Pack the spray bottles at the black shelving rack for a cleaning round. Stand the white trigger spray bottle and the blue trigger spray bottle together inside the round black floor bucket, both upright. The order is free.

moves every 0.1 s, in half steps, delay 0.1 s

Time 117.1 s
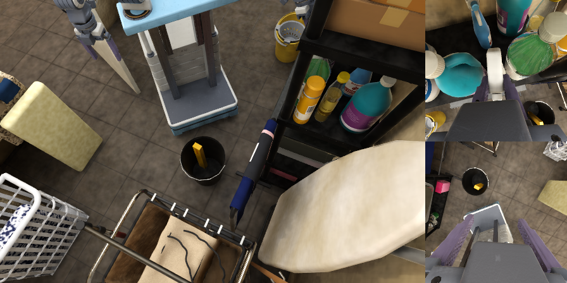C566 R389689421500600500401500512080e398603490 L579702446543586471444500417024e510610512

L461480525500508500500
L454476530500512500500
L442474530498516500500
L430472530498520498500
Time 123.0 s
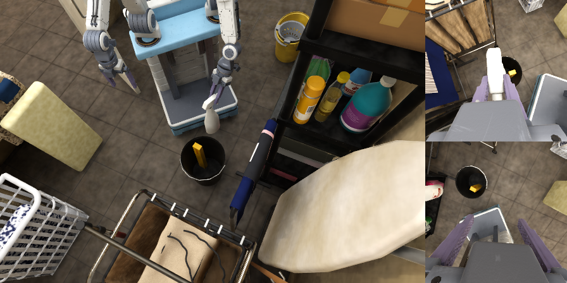C566 R389732421500600500401500512080e398645490 L478769422464586463429500570024e494658492

R500554500e500558502 L500552500e499556504
R500558500e500558500 L500554502e500556502
R500558500e500558500 L500552500e500556502
R500558500e500558500 L500552500e500556502
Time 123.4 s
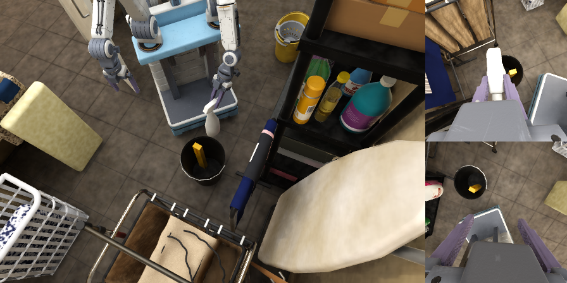C566 R389742421500600500401500512080e398656490 L478779422464586463429500570024e494669492

R500558500e500558500 L500554500e500556502
R500556500e500558502 L500552500e500556502
R500558500e500558500 L500554500e500556502
R500556500e500558502 L500552502e500556502
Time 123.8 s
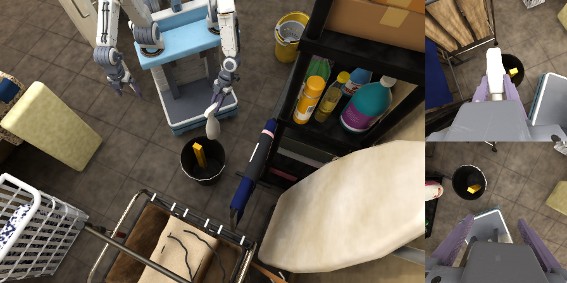C566 R389752421500600500401500512080e398665490 L478788422464586463429500570024e494678492

R500558500e500558502 L500554500e500556502
R500558502e500558502 L500554500e500556502
R500558502e500558502 L502554500e500556502
R500556502e500558502 L502554500e502556502
